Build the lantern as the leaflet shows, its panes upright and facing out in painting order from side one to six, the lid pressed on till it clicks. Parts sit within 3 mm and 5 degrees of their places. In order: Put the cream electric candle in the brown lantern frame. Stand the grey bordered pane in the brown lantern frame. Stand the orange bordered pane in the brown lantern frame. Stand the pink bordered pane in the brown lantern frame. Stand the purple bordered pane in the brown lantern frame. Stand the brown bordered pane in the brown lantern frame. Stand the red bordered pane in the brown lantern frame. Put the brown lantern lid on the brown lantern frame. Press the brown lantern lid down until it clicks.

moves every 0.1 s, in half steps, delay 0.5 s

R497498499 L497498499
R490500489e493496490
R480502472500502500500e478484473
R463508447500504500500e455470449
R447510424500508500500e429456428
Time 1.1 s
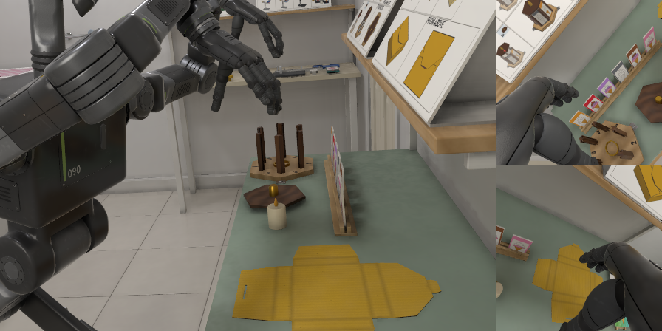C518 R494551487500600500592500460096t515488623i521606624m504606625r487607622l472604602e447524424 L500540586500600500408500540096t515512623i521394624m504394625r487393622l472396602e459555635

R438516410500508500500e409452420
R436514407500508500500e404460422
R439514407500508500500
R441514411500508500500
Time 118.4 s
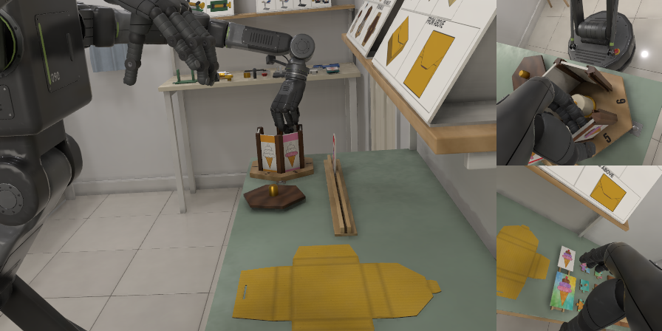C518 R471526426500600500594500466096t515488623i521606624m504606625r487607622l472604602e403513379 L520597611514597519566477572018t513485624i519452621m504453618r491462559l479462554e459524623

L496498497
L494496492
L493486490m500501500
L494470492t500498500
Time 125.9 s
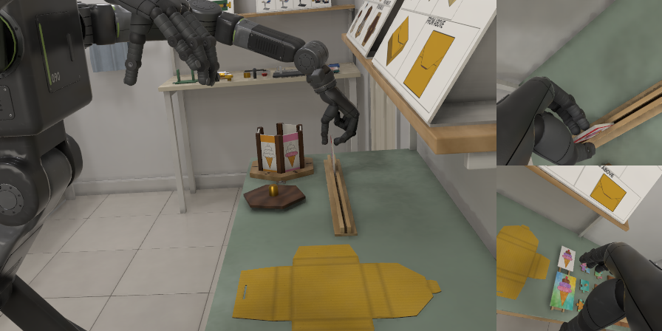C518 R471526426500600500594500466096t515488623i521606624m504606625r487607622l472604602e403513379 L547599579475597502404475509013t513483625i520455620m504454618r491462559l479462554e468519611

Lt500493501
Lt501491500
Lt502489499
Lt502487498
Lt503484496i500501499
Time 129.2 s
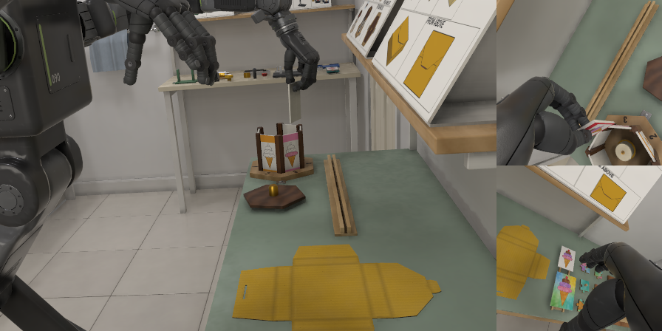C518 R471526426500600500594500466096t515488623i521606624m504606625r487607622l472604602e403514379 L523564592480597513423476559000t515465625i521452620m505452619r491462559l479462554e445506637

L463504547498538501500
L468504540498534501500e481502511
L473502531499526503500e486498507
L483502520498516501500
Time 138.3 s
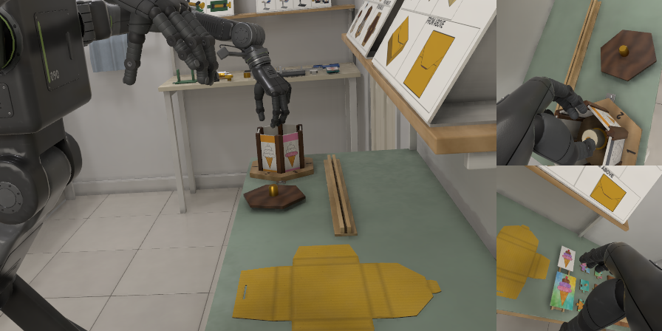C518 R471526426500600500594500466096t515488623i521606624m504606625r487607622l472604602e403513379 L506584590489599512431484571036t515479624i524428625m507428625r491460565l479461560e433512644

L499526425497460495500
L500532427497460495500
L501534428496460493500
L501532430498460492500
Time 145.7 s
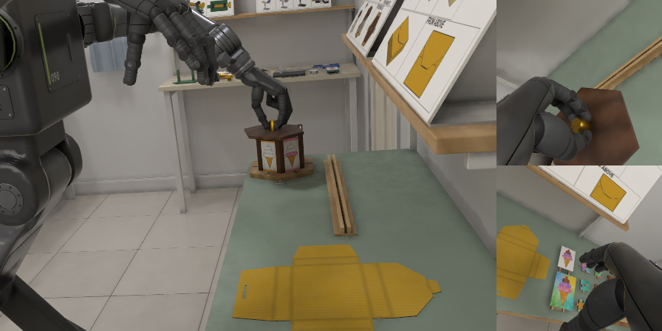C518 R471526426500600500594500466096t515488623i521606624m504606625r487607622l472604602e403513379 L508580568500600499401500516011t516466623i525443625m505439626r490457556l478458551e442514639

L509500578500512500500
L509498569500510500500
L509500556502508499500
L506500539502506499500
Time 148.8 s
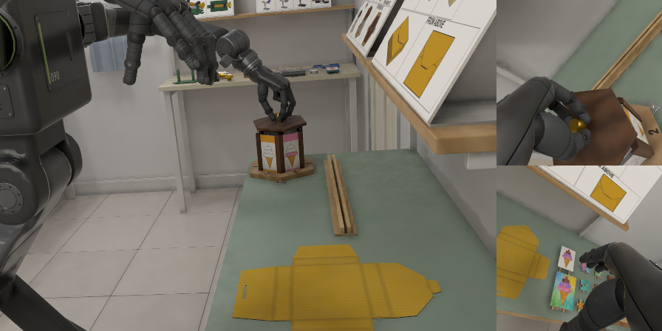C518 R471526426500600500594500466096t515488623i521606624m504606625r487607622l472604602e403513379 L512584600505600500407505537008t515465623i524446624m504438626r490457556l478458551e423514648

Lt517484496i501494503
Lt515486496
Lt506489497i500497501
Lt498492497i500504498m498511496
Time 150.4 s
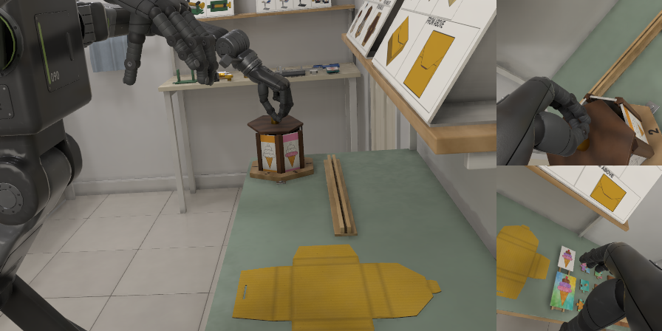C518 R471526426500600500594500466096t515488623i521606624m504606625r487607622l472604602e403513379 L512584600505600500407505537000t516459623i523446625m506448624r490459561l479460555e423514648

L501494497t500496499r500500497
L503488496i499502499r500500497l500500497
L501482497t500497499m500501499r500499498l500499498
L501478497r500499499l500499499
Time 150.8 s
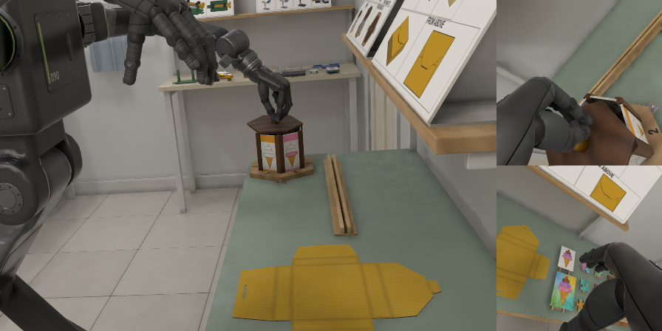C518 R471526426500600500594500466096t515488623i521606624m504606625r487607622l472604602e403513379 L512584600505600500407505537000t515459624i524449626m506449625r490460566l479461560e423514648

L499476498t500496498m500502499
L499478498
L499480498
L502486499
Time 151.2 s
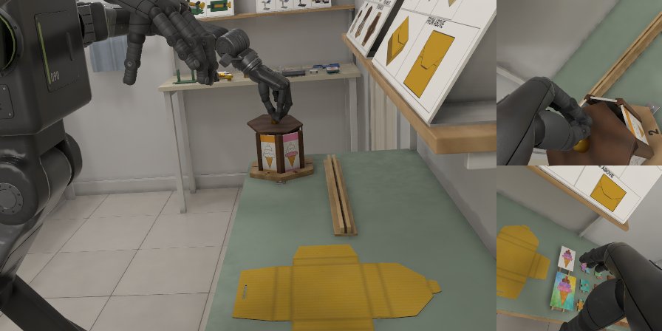C518 R471526426500600500594500466096t515488623i521606624m504606625r487607622l472604602e403513379 L512583600505600500407505537000t515459625i524450626m506450625r490460562l479461556e423514648

Lr500500499
L500496500
hold
hold
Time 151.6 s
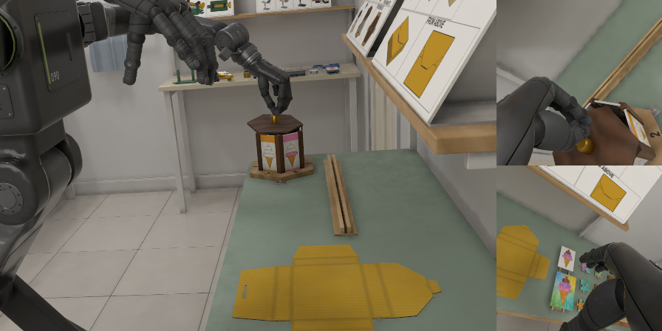C518 R471526426500600500594500466096t515488623i521606624m504606625r487607622l472604602e403513379 L512579600505600500407505537000t515459624i524450625m507450625r490459561l479460555e423514649

L501500502501502502500t500497499i500501499m500500499
L501500502504504503500t500505501i501493501m500493501r500500502l500500501
L500498504504506505500t500516501i502481502m501483501r500501504l500501503
L498498505507508505500t500521501i500480501m500482501r500501505l500502503
L497500508509510509500t500516500i499484499m500484500r500501503l500501503
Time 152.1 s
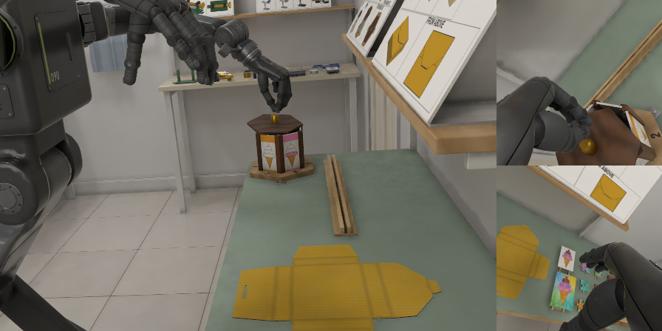C518 R471526426500600500594500466096t515488623i521606624m504606625r487607622l472604602e403513379 L512578600505600500407505537000t515459624i524450625m507450625r490459561l479460555e422513649

L497502508512512510500r500500502
L497502508510512511500
L497502508510512511500
L497502508509510509500
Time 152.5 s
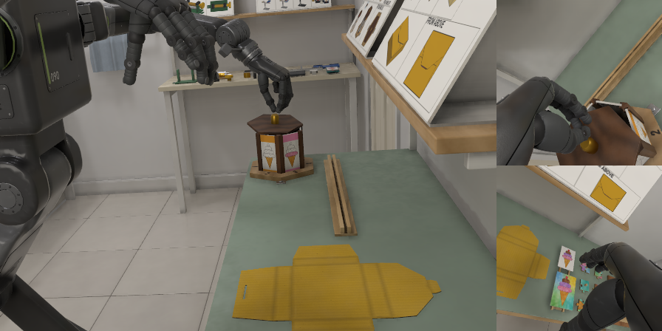C518 R471526426500600500594500466096t515488623i521606624m504606625r487607622l472604602e403513379 L512578601503600502408502540014t515467625i525438627m507439626r490460563l479461557e423513649

L499504507508508507500
L498506505507506505500
L498510505504504505500
L497512504
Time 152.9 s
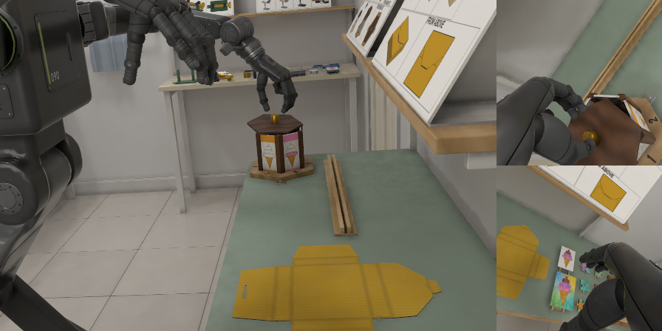C518 R471526426500600500594500466096t515488623i521606624m504606625r487607622l472604602e403513379 L511578602497600508412494546037t515479625i524427625m507427626r491460566l479461559e426513648

L499516503
L498516501
L498518501
L496516502
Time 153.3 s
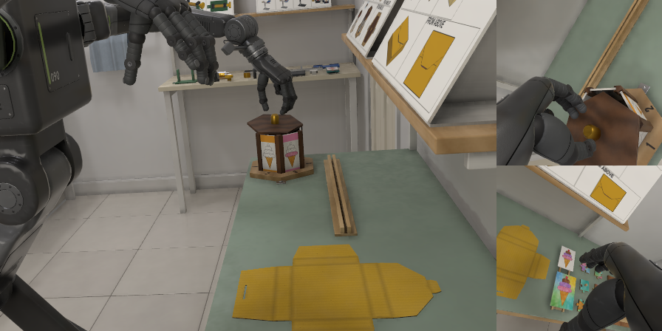C518 R471526426500600500594500466096t515488623i521606624m504606625r487607622l472604602e403513379 L511579604493599513415487550038t515479625i524427625m507427626r491460566l479461559e428513647

L499514503
L499510503
L500508500
hold
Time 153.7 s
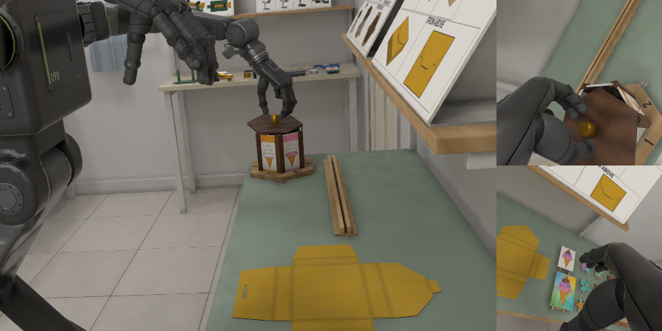C518 R471526426500600500594500466096t515488623i521606624m504606625r487607622l472604602e403513379 L511582605492599514415486551038t515479625i524427625m507427626r491460566l479461559e428513647

L500502500
hold
hold
hold
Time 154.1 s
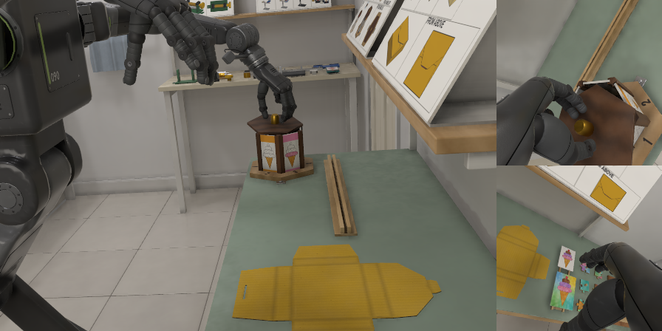C518 R471526426500600500594500466096t515488623i521606624m504606625r487607622l472604602e403513379 L510585605493599514415486551038t515479625i524427625m507427626r491460566l479461559e428514647

Lt500493500i500505500m500506500
L501498502t500488500i500511500m500512500
L503500501t500494500i500512500
Lt500495500i500505500
Lt500499499m499501499
L500498500t500493498i500500499m499502498r500500499l500500499
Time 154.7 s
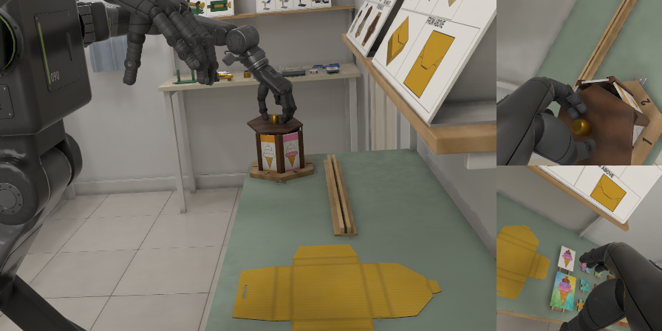C518 R471526426500600500594500466096t515488623i521606624m504606625r487607622l472604602e403513379 L510586605493599514415486551037t515479625i524427625m507427626r491460566l479461559e428514647

Lt500492497i499502499m499503498r500500497l501500497
Lt500495499i500501500m500503499
L500498500t500495499i500502500m500504499r500500497
Lt500494498i500503499m500505498r500500497l501500497
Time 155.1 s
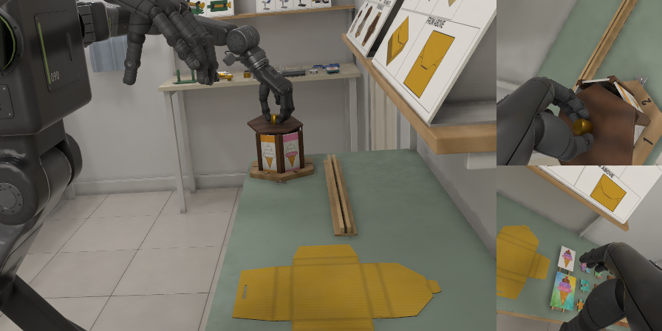C518 R471526426500600500594500466096t515488623i521606624m504606625r487607622l472604602e403513379 L511586605493599514415486551019t515471625i524437625m507438626r491460566l479461559e428514647

Lt500492498
Lr500500497
Li499503499r499500497l500500498
hold
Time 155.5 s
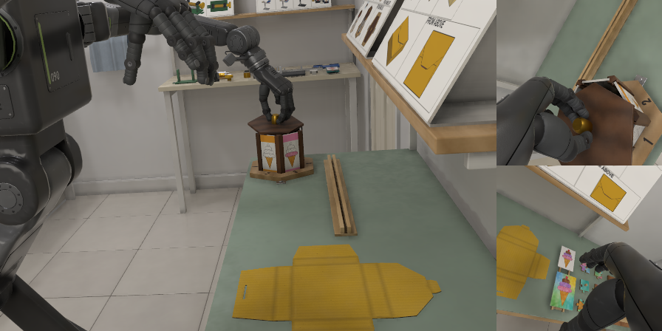C518 R471526426500600500594500466096t515488623i521606624m504606625r487607622l472604602e403513379 L511586605493599514415486551016t515469624i523437625m506438625r491460563l479461557e428514647

Lr500499498l500499498
L500496500
L500494500
L500492500499500498500r499499499l500499499
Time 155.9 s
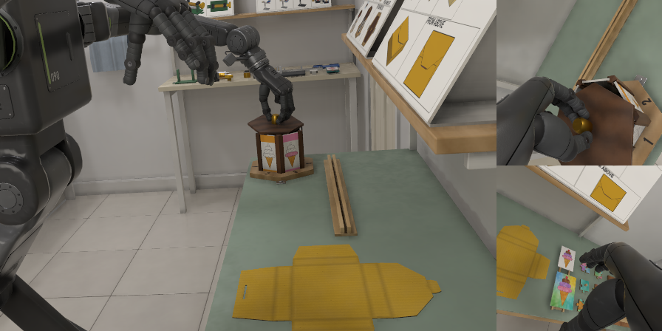C518 R471526426500600500594500466096t515488623i521606624m504606625r487607622l472604602e403513379 L511586605493599514415486551015t515468624i524438625m506438625r491460560l480461554e428514647

L500488500496500497500
L499486503491500495500
L497484504488496495500t499492498r500499499l500499499
L496486502488492493500
L499488498488486495500t499491497i500504499m500506498r500499499
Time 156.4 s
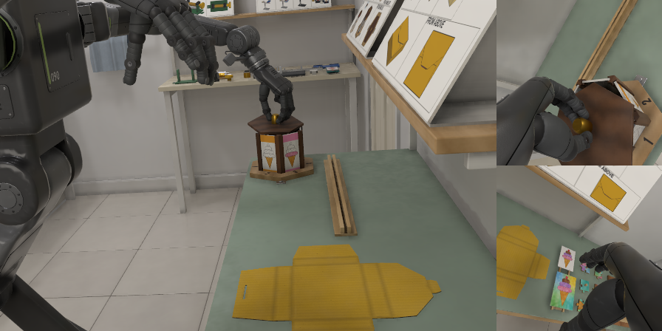C518 R471526426500600500594500466096t515488623i521606624m504606625r487607622l472604602e403513379 L511586605493599514415486551015t515468624i523438625m506438625r491459558l479460552e428514647

L502490495488480495500t500489497r500499499
L503494492491472495500t500488497i499505499m500507498
L502496490494468496500
L503498487497466499500m500508497
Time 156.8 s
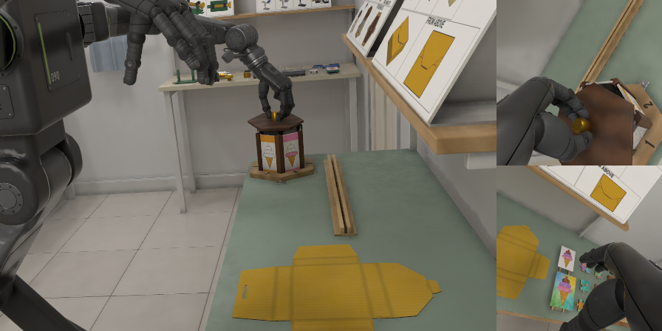C518 R471526426500600500594500466096t515488623i521606624m504606625r487607622l472604602e403513379 L511583606495600508414492550015t515468624i523438625m506438625r490458557l479459551e425514648

L504500485500464500500i499506498
L505502484500466500500
L505502487500466500500
L504502489500470500500e519498493
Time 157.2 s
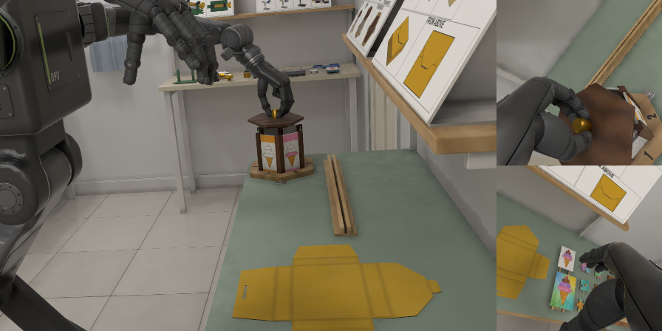C518 R471526426500600500594500466096t515488623i521606624m504606625r487607622l472604602e403513379 L511582605498600501407498538015t515468624i523439625m506438625r490458556l478458551e423514649

L502502490500476500500e517494494
L501502493500484500500
L501502497500490500500
hold
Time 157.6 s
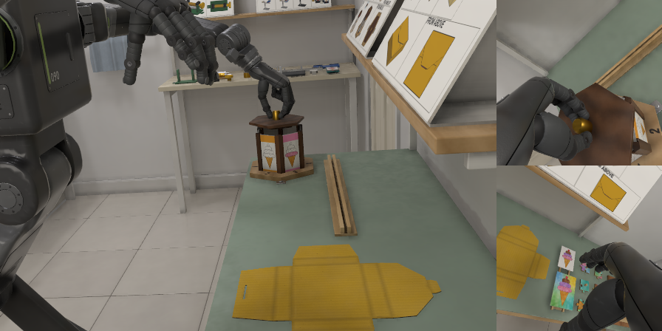C518 R471526426500600500594500466096t515488623i521606624m504606625r487607622l472604602e403513379 L512583602498600500401498516015t515468624i523439625m506438625r490457556l478458551e425515648

hold
hold
L499498498504496498500
L501500497505494497500
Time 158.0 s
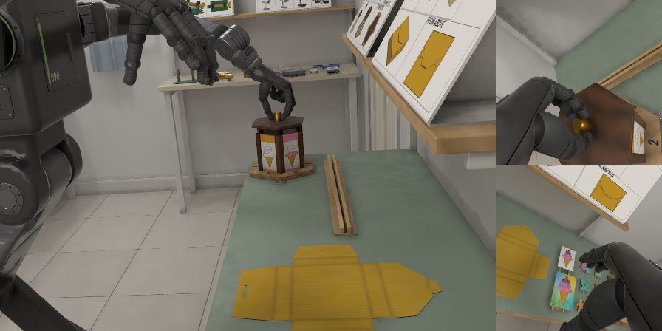C518 R471526426500600500594500466096t515488623i521606624m504606625r487607622l472604602e403513379 L512583600498600500400498501015t515468624i523439625m506438625r490457556l478458551e428514647

L501502497505494497500
L502502499
L500502500
L500502500
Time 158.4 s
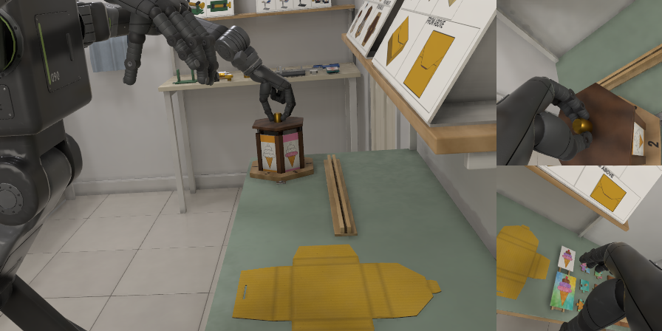C518 R471526426500600500594500466096t515488623i521606624m504606625r487607622l472604602e403513379 L512584600499600500400499499015t515468624i523439625m506438625r490457556l478458551e428514647

L500504500
hold
L497504499t501488496
L499502498
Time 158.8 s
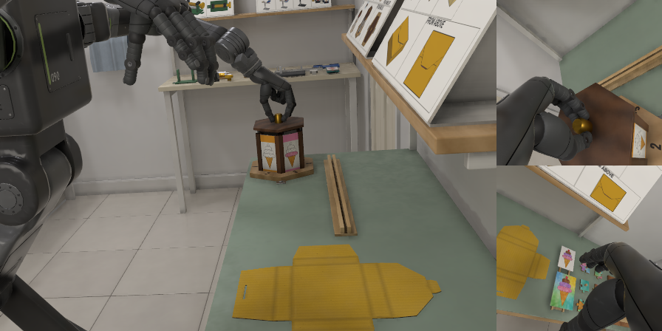C518 R471526426500600500594500466096t515488623i521606624m504606625r487607622l472604602e403513379 L513585600500600502400500497015t515468624i523439625m506438625r490457556l478458551e429514646

hold
hold
L500498500
hold
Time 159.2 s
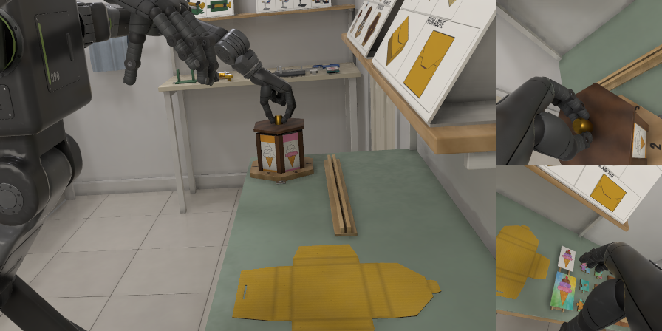C518 R471526426500600500594500466096t515488623i521606624m504606625r487607622l472604602e403513379 L513585600500600502400500497015t515468624i523439625m506438625r490457556l478458551e429515646

hold
L498498501499500498500
L498500501
L498502501499500498500
L500502500
L500502500
L500502500
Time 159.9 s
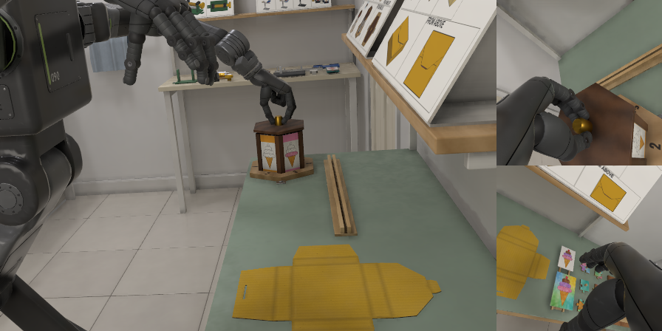C518 R471526426500600500594500466096t515488623i521606624m504606625r487607622l472604602e403513379 L513586600500600502400500497014t515468624i523439625m506438625r490457556l478458551e429515646

L500502500
L500504500
hold
L500506500
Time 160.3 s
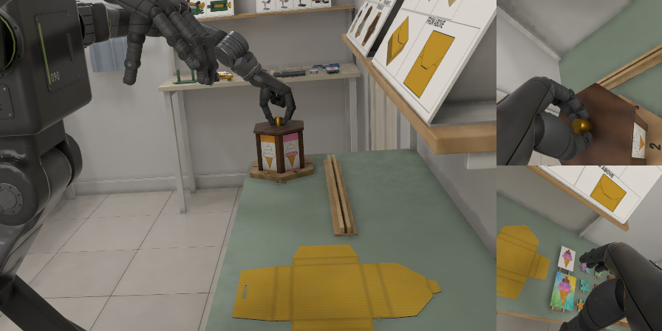C518 R471526426500600500594500466096t515488623i521606624m504606625r487607622l472604602e403513379 L513587600501600502400501497014t515468624i523439625m506438625r490457556l478458551e429515646

L500508500
hold
L500508500
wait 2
L498510501
hold
L498512501
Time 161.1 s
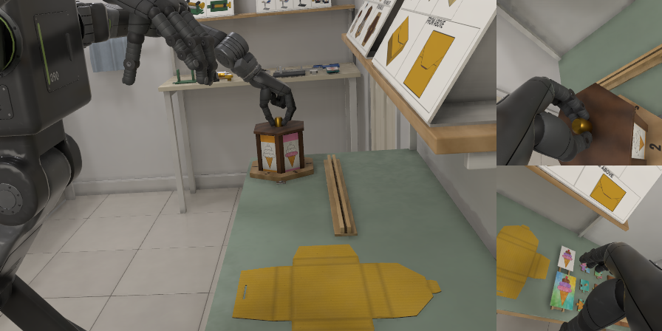C518 R471526426501600500594500466096t515488623i521606624m504606625r487607622l472604602e403513379 L513587600501600502400501497014t515468624i523440624m506439625r490457556l478458551e429515646

L498514501
L498516501
L498518501
hold
L498520501
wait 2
L498520501
L498522501
L498524501
L498526501t502487497i500504499
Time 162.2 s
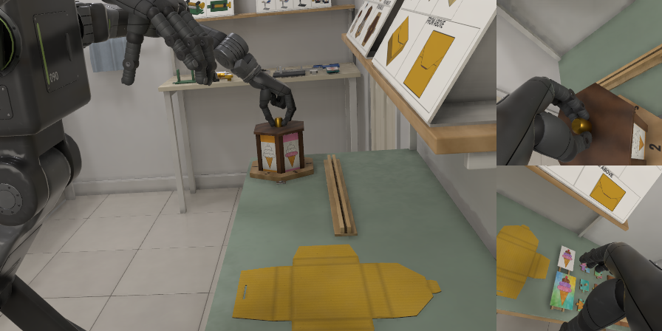C518 R471526426501600500594499466096t515488623i521606624m504606625r487607622l472604602e403513379 L513587600502600502400502497014t514468624i523440624m506439625r490457556l478458551e429516646

hold
L498528501
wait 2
L498524501
L498522501
L498516501
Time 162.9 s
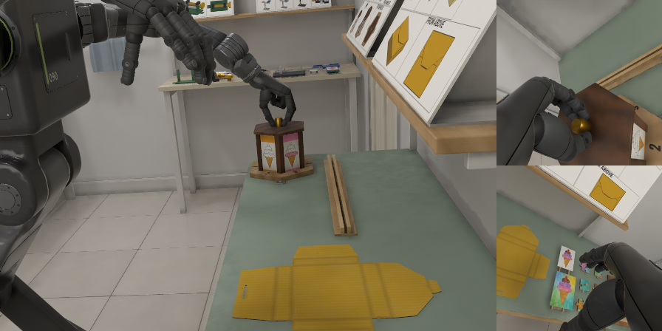C518 R471526426501600500594499466096t515488623i521606624m504606625r487607622l472604602e403513379 L513588600501600502400502497014t514468623i524440624m506439625r490457556l478458551e429516646

L498510501
L498504501
L498500501
L500498500
L500496500
L500494500
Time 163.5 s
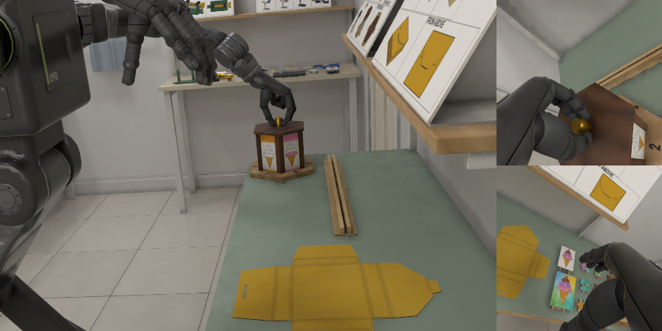C518 R471526426500600500594500466096t515488623i521606624m504606625r487607622l472604602e403513379 L513587600501600502400501497014t515468624i524440624m506439625r490457556l478458551e429516646

hold
L502494499
hold
hold
L500492500
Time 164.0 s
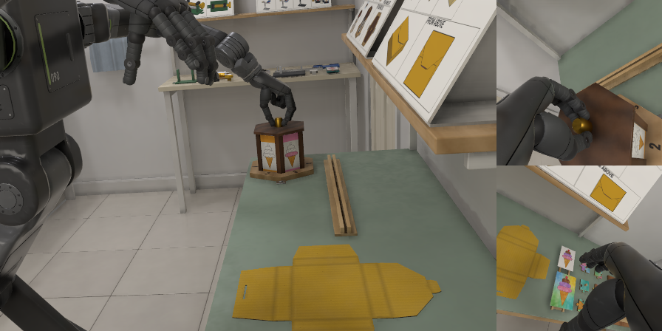C518 R471526426500600500594500466096t515488623i521606624m504606625r487607622l472604602e403513379 L513587600500600502400501497014t515468624i524439625m506438625r490457556l478458551e429515646

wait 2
Lt500488496i499504499m499507497
hold
Lt500489497i499503499
hold
Lt500495499i499502500m500503499
Lt500499500i501500500m501500500
Lt500501500i500499500m500499500
Lt500501500i500498500m500498500
Lt500501500i500497500m500497500
Lt500502500i500497500m500497500
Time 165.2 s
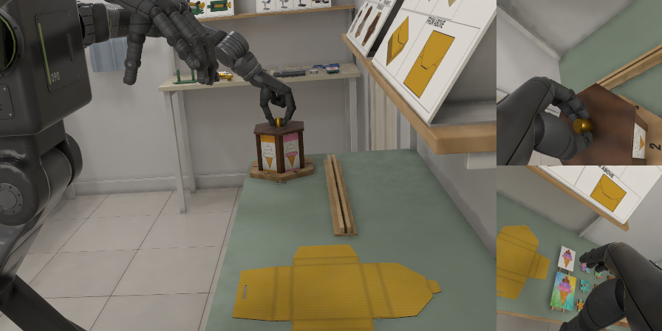C518 R471526426500600500594500466096t515488623i521606624m504606625r487607622l472604602e403513379 L513587600501600502400501497015t515469624i524439625m506438625r490457556l478458551e429515646

Lt500508500i500492500m500491500r500500503l500502502
Lt500513499i500487500m500487499r500501503l500502505
Lt500517499i500483500m500484499r500502507l500501504
Lt500518500i500482500m500483500r500501504l501501506
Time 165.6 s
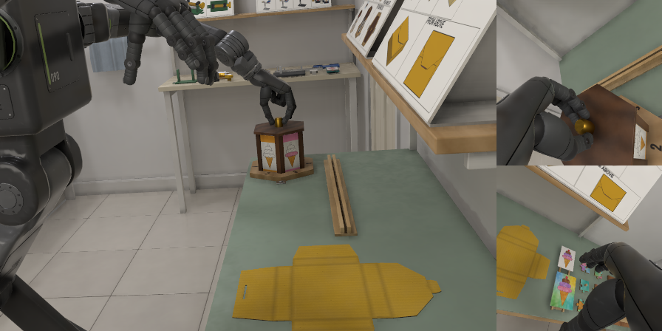C518 R471526426500600500594500466096t515488623i521606624m504606625r487607622l472604602e403513379 L513586600501600502400501497019t515471625i524437625m506437626r490457556l478458551e429515646

Lt500518500i500482500m500482500r500500504
Lm500488500r500500503l501500504
Ll500500502
Lr500500502
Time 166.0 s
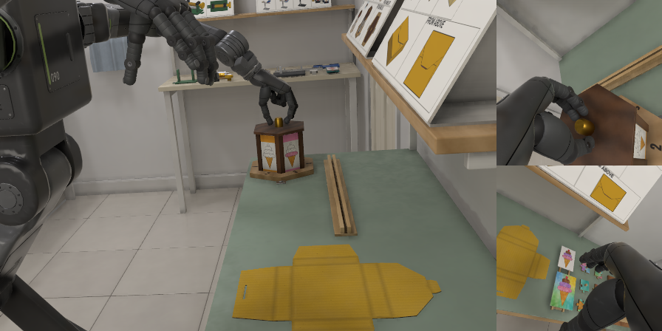C518 R471526426500600500594500466096t515488623i521606624m504606625r487607622l472604602e403513379 L513586600501600502400501497039t515480624i524427625m506426625r490458559l478460554e429515646

Lr500501502
hold
hold
hold
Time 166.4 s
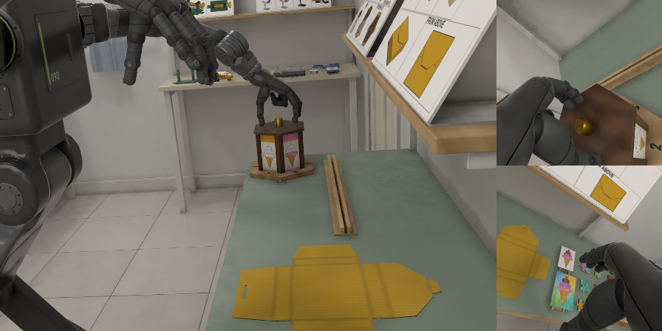C518 R471526426500600500594500466096t515488623i521606624m504606625r487607622l472604602e403513379 L513586600501600502400501497078t515499624i524407625m506407625r490459564l479461559e429515646

hold
L499496498
L499490498
L500482500
L501474502
L501464502
L497454499
L491446500
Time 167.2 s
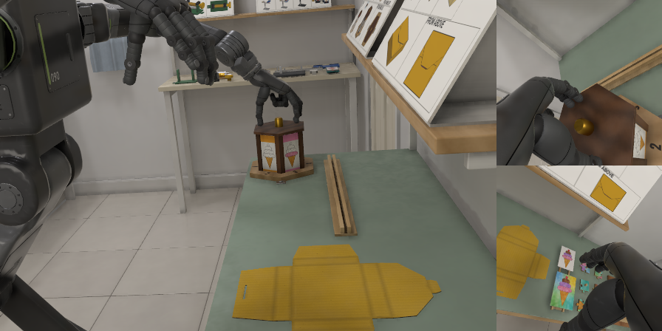C518 R471526426500600500594500466096t515488623i521606624m504606625r487607622l472604602e403513379 L512586600501600502400501497080t515501624i524406625m506406625r490460566l479461559e429515646

L485438501
L478430506
L473428509
L470428511
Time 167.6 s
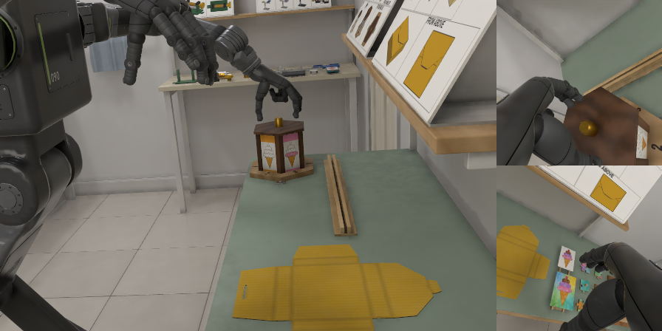C518 R471526426500600500594500466096t515488623i521606624m504606625r487607622l472604602e403513379 L513581601501600502400501497080t515501624i524406625m506406625r490460566l479461559e427514647

L469436509
L470444508
L477458507
L482470504
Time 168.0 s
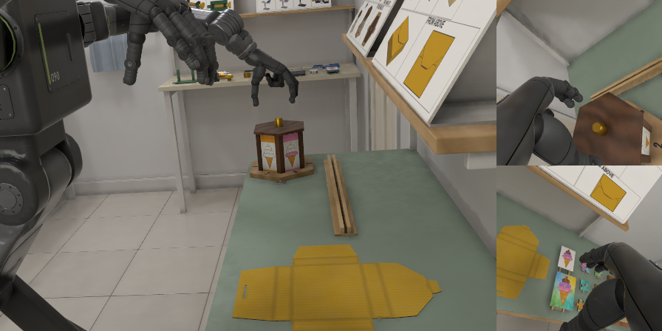C518 R471526426500600500594500466096t515488623i521606624m504606625r487607622l472604602e403513379 L510569601501600502400501497080t515501624i524406625m506406625r490460566l479461559e422512649

L489484501
L495492498
hold
hold
